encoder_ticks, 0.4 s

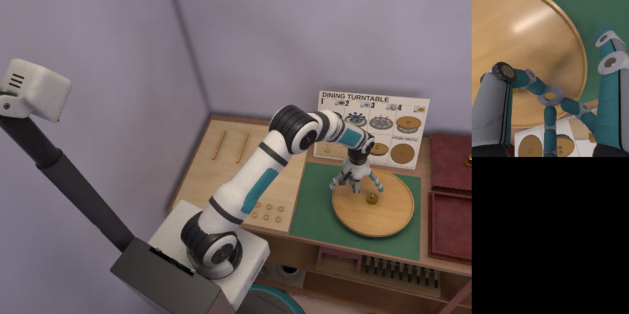R joints 20 55 85 0 39 -46, 625 -200 117, 0 1 -100, 90 44 0, 29, tips 0 -24 133, 89 -29 145, 13 18 132, -13 17 133, -94 -31 144. Torso joints 805. Base. Camera -185 -410 1352, 45 44 -78, 52 -84 -17
2272,2679,3019,2054,2494,1522,29,0,-24,133,89,-29,145,13,18,132,-13,17,133,-94,-31,144,805,0,0,2048

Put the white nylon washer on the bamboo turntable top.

2341,2730,2932,2049,2529,1458,14,0,-19,130,89,-29,145,11,14,130,-10,13,130,-94,-31,143,805,0,0,2048
